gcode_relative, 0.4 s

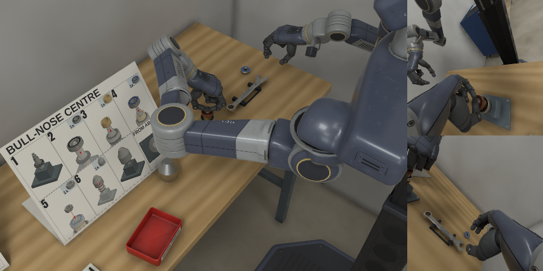R 428 -238 152, 28 -3 -96, 95 17 27, 33, tips 15 23 125, 24 71 126, 6 70 125, -10 40 66, -21 40 59. L 474 49 116, 0 0 -100, 77 63 0, 4, tips 15 -32 107, 19 -59 109, 6 -44 68, -10 -40 60, -21 -39 54. Base. Camera -100 815 1077, 41 -53 -75, -79 -61 0

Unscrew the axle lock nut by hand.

T1 G91 G1 X0.0 Y0.0 Z0.0 A0.0 B0.0 C0.0 S33.2
T2 G91 G1 X1.6 Y1.0 Z0.2 A0.2 B0.0 C32.5 S0.0
T2 M100 (thumb) -0.4 0.1 -1.1
T2 M100 (middle) 0.0 0.0 -3.3
T2 M100 (ring) 0.1 -0.9 -2.5
T2 M100 (little) -0.5 -1.3 -2.3
